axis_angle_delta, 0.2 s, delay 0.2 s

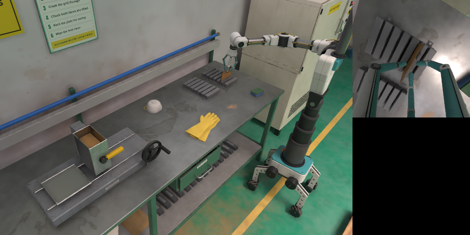R 725 -2 117, 11 -1 -99, -99 8 -11, 33, tips 0 -22 199, 20 12 200, -20 11 200. Base. Camera -269 1853 1250, 50 -60 -63, -76 -65 1

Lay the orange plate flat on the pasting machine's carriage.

position: 0.0 0.0 -0.5; rotation: 0.23 0.23 0.95 0.1; gripper: 1.8; thumb: 0.0 0.8 0.0; index: -0.7 -0.4 0.0; middle: 0.7 -0.4 0.0
